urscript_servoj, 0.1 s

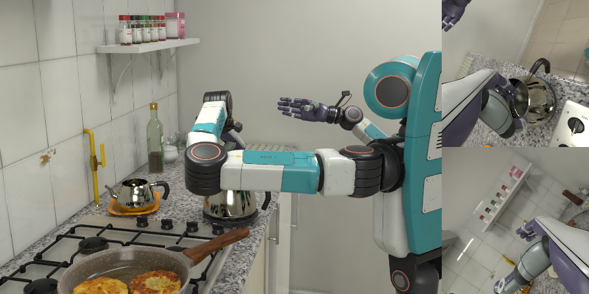R joints 50 32 -22 98 -81 36 -125, 612 -72 323, -5 98 17, 100 4 7, 93, tips 15 -10 122, 21 103 119, 4 105 123, -13 105 119, -28 101 98. L joints 95 64 -72 105 101 -83 -34, 494 264 173, 7 26 -96, -29 93 23, 45, tips 15 -18 121, 21 -80 123, 4 -77 123, -13 -77 119, -28 -84 106. Torso joints 382. Camera -703 993 616, 83 -49 -26, -51 -86 -1
servoj([0.8772, 0.5654, -0.3867, 1.7031, -1.4109, 0.6198, -2.1821]) # right
rq_move(0) # right
set_thumb([0.015, -0.010, 0.122]) # right
set_index([0.021, 0.103, 0.119]) # right
set_middle([0.004, 0.105, 0.123]) # right
set_ring([-0.013, 0.105, 0.119]) # right
set_little([-0.028, 0.101, 0.098]) # right
servoj([1.6496, 1.1189, -1.2619, 1.8296, 1.7624, -1.4535, -0.5939]) # left
rq_move(131) # left
set_thumb([0.015, -0.018, 0.121]) # left
set_index([0.021, -0.080, 0.123]) # left
set_middle([0.004, -0.077, 0.123]) # left
set_ring([-0.013, -0.077, 0.119]) # left
set_little([-0.028, -0.084, 0.106]) # left
set_torso([0.382])

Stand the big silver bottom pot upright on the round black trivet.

servoj([0.8772, 0.5659, -0.3867, 1.7040, -1.4111, 0.6198, -2.1814]) # right
servoj([1.7039, 1.1043, -1.2258, 1.8902, 1.7969, -1.5119, -0.4969]) # left
rq_move(117) # left
set_thumb([0.015, -0.015, 0.122]) # left
set_index([0.021, -0.081, 0.123]) # left
set_middle([0.004, -0.081, 0.123]) # left
set_ring([-0.013, -0.080, 0.120]) # left
set_little([-0.028, -0.085, 0.106]) # left
